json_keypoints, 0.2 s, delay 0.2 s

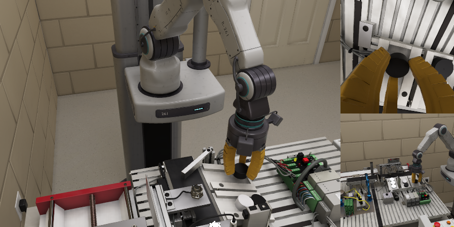R 488 108 73, 0 0 -100, 86 50 0, 36. Camera 1014 -198 652, -80 19 -57, 24 97 0
{"arm": {"points": [488.0, 108.0, 192.8, 464.2, 93.9, 72.8, 512.2, 121.9, 72.9]}}

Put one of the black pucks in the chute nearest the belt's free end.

{"arm": {"points": [487.4, 107.8, 180.0, 466.2, 95.2, 60.0, 509.4, 120.3, 60.1]}}
